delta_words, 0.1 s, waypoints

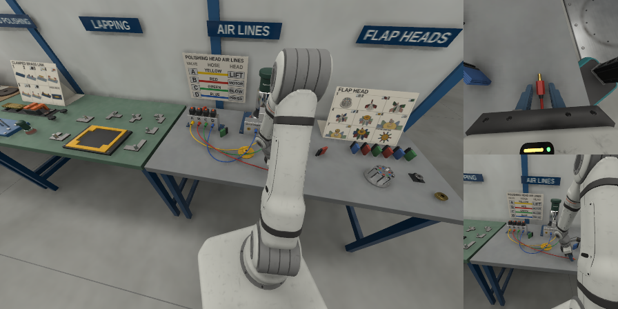R 248 647 464, 45 88 -15, -31 0 -95, 32. Base. Head -15 48. Camera 665, 0 74 67, 100 0 0

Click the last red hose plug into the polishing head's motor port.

R left 1 away 1 close 32 B499500500
